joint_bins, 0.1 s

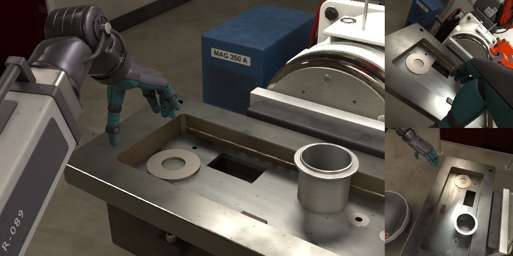R joints -20 111 15 -12 -77 19, 593 175 242, 0 0 -100, 100 0 0, 93, tips 15 -10 122, 21 103 119, 4 105 123, -13 105 119, -28 101 98. Torso joints 558. Camera 14 -394 704, 68 53 -51, 60 -80 -4

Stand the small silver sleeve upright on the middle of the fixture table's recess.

128 128 128 128 128 128 255 128 128 128 128 128 128 128 128 128 128 128 128 128 128 128 128
